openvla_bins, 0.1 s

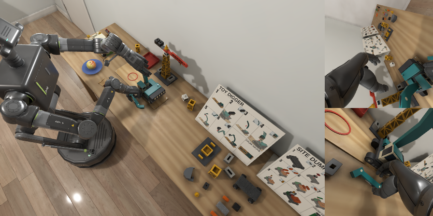R -189 -67 1294, 13 67 73, 85 -45 26, 40, tips 15 19 124, 24 75 125, 6 74 125, -10 40 66, -22 39 60. L -106 -218 1059, 38 12 92, -68 -64 37, 77, tips 15 -1 125, 24 -92 126, 7 -92 126, -10 -40 66, -22 -39 60. Base. Camera 1138, 0 -49 -87

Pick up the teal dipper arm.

128 132 133 128 128 128 108 128 128 128 128 128 128 128 128 128 128 128 128 128 128 128 128 128 128 128 128 128 203 128 128 128 128 128 128 128 128 128 128 128 128 128 128 128 128 128 128
